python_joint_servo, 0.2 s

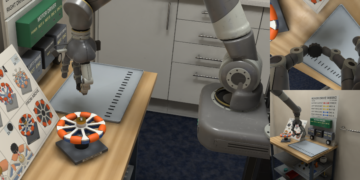R joints 9 20 7 108 -20 61 39, 564 -25 928, 0 0 -100, 57 -82 0, 29, tips 0 -27 175, 30 95 176, 0 25 178, -30 95 176. Torso joints 680. Camera 221 1160 1640, 12 -85 -51, -99 -16 5
arm.servo_j([0.158, 0.352, 0.128, 1.886, -0.343, 1.057, 0.674])
arm.gripper.move(0.029)
arm.move_thumb(0.000, -0.027, 0.175)
arm.move_index(0.030, 0.095, 0.176)
arm.move_middle(0.000, 0.025, 0.178)
arm.move_ring(-0.030, 0.095, 0.176)
torso.move(0.680)

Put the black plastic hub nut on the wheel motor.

arm.servo_j([0.188, 0.321, 0.197, 1.909, -0.369, 1.081, 0.358])
arm.gripper.move(0.014)
arm.move_thumb(0.000, -0.016, 0.172)
arm.move_middle(0.000, 0.008, 0.172)
